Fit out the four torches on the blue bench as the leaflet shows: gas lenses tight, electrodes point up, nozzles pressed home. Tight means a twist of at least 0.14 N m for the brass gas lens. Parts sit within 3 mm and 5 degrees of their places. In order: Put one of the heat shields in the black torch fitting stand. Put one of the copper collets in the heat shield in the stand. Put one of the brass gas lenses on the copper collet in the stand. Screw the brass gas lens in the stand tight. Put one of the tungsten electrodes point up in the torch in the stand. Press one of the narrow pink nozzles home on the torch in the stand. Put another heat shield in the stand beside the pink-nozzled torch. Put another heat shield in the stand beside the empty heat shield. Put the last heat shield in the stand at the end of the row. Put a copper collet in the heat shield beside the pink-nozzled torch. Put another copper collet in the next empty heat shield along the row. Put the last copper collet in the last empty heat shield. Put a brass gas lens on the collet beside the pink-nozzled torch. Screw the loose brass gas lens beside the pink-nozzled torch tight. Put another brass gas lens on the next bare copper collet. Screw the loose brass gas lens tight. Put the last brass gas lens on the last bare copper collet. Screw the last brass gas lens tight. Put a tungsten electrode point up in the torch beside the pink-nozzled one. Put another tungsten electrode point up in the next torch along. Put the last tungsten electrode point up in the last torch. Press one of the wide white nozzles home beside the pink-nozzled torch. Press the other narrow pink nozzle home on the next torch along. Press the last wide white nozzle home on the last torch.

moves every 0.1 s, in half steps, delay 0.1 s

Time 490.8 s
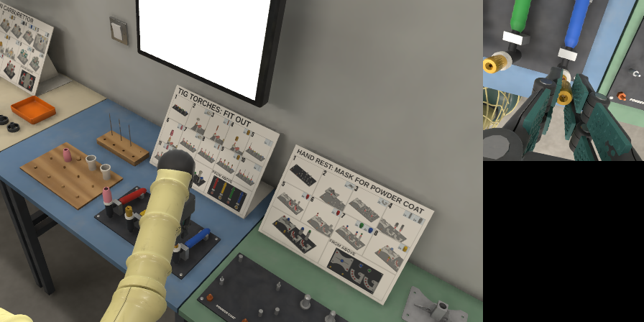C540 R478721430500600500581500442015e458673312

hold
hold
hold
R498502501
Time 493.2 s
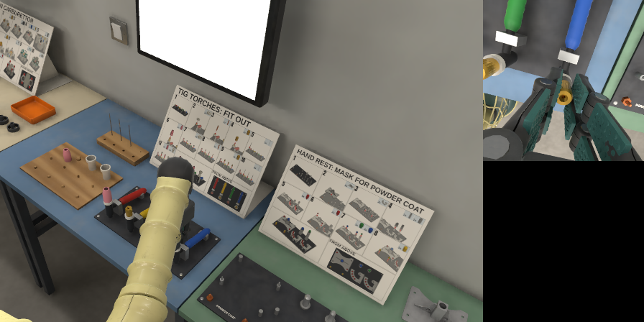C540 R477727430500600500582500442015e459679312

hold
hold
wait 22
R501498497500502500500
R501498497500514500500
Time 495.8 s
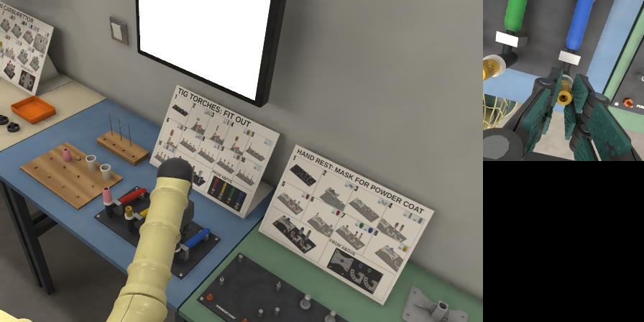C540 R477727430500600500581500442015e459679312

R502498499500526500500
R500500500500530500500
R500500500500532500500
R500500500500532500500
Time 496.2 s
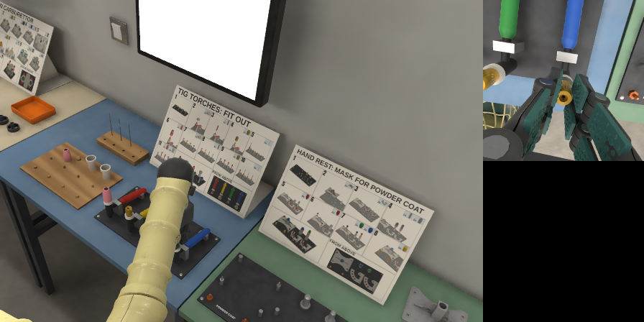C540 R477727430500600500572500430015e459679312

R500500500500530500500
R501498497500530500500
R501498497500532500500
R499498498500532500500
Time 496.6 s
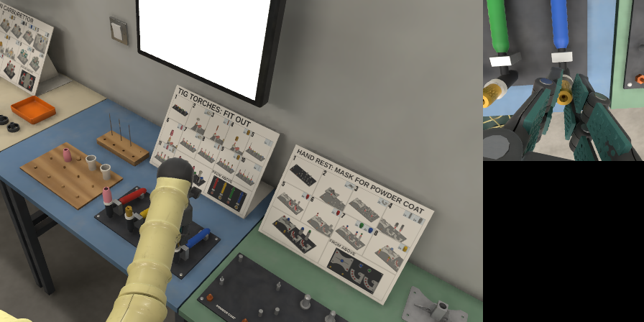C540 R477727430500600500554500416015e459679312

R500498500500530500500
R500498500500530500500
R500498500500530500500
R499498498500530500500
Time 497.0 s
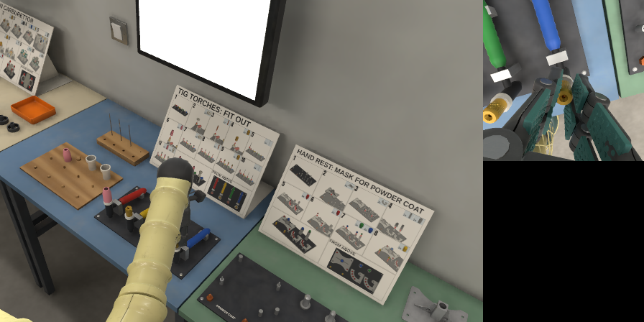C540 R477727430500600500532500405015e459679312

R499500498500532500500
R499500498500532500500
R499500498500530500500
R500500500500530500500
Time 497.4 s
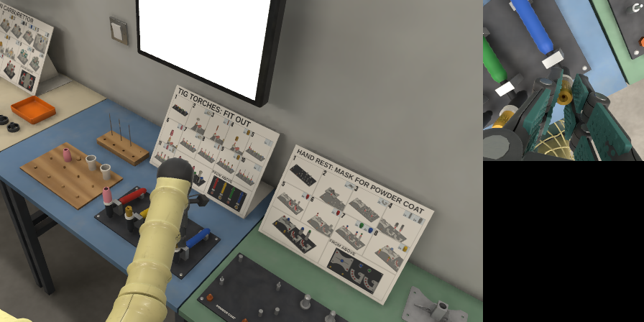C540 R477727430500600500510500400015e459678312

R500500500500528500500
R500500500500518500500
hold
hold
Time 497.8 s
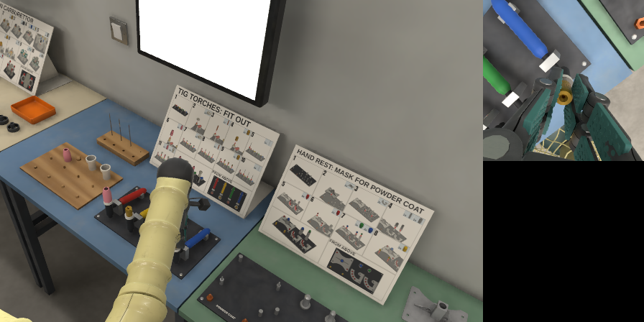C540 R477727430500600500491500400015e459678312

R499500498500506500500
R499500498500528500500
R499500498500550500500
R500500500500560500500
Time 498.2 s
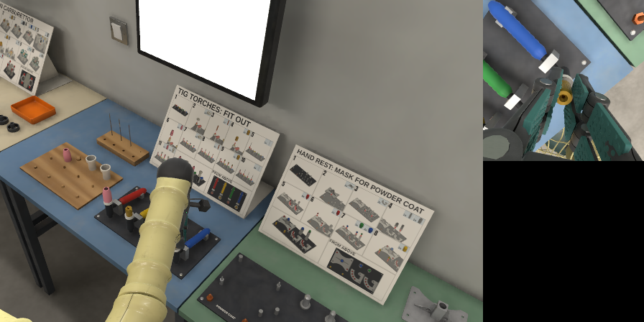C540 R477727430500600500481500402015e459678312

R500500500500562500500
R500500500500560500500
R500500500500560500500
R500500500500562500500
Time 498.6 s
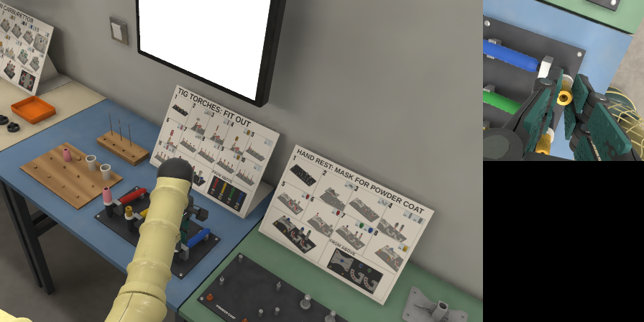C540 R477727430500600500440500420015e459677312

R500500500500562500500
R500500500500554500500
R500500500500532500500
hold
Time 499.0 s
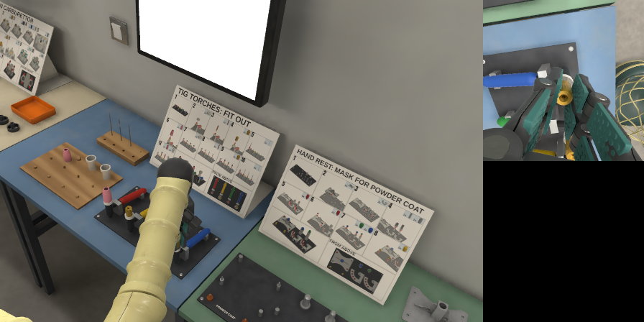C540 R477727430500600500411500454015e459677312

hold
R500500500500500500515
R500500500500500500510
hold
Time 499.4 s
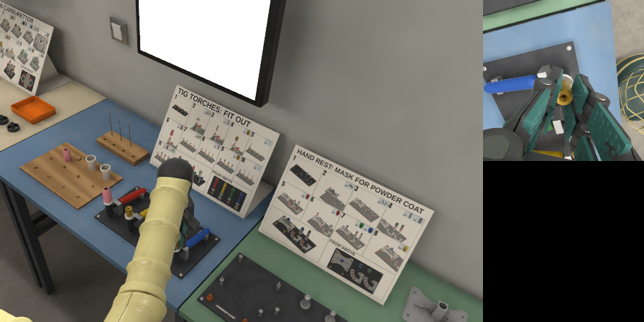C540 R477727430500600500409500458016e459677312

R498498501
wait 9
R496498501
hold
hold
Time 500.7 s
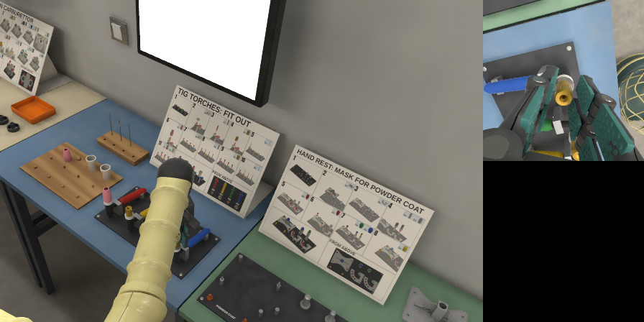C540 R477727430500600500409500458025e459677312

R498498501
R498498501500484500500
R498498501500458500500
R498498501500444500500
